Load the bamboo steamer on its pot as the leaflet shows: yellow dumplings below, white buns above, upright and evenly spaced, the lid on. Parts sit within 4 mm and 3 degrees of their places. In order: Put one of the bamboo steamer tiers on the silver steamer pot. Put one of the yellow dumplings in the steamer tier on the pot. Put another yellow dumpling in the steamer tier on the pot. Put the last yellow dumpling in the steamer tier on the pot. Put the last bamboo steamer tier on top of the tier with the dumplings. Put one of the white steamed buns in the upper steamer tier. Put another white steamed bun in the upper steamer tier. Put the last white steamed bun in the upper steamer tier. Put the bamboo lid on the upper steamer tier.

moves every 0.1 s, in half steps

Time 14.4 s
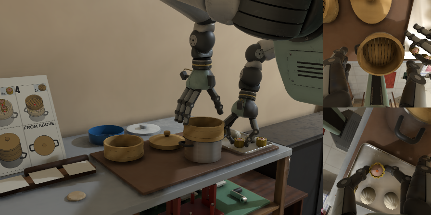C514 R565593527482594471409495540030t500475645i523596635m500523646r477596635e644490547 L526562505502600501584498554126t500582641i523424645m500421644r477424645e484463451

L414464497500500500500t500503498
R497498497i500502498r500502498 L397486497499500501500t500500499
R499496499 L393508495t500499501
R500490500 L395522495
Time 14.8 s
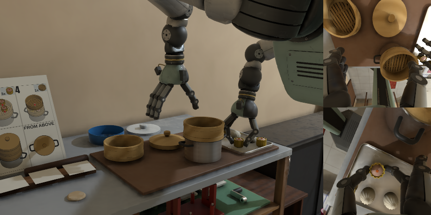C514 R565593528482594471409495540030t500475645i523593637m500523646r477593637e644490547 L505561505502600501584498554126t500584640i523419643m500419643r477420643e476461442

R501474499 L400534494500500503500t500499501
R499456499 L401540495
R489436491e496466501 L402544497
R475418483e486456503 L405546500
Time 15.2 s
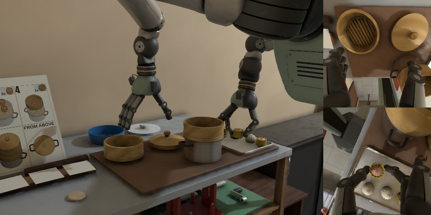C514 R564584527482594471409495540030t500475645i523593637m500523646r477593637e645485547 L486569505501600500584499554126t500583641i523419643m500419643r477420643e472466438

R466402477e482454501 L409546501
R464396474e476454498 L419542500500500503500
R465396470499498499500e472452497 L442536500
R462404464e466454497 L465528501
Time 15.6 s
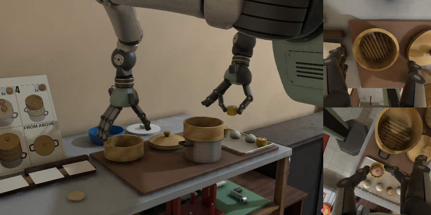C514 R555560521482594471408495540030t500475645i523593637m500523646r477593637e641474546 L467579506500600500584500554126t500583641i523419643m500419643r477420643e471472439

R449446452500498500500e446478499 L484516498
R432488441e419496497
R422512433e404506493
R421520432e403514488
